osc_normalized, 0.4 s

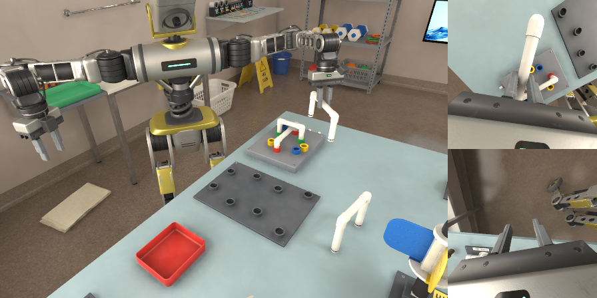R 297 -408 232, 0 0 -100, -84 54 0, 44. L 239 484 221, 18 -2 -98, -11 -99 0, 19. Base. Camera 1106 -64 690, -82 16 -55, 23 97 -4

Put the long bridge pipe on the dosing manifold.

[0.012, 0.010, -0.002, 0.000, 0.001, 0.014, 0.21, 0.166, -0.090, 0.001, 0.001, 0.002, -0.097, 1.00, 0.000, 0.000, 0.098]
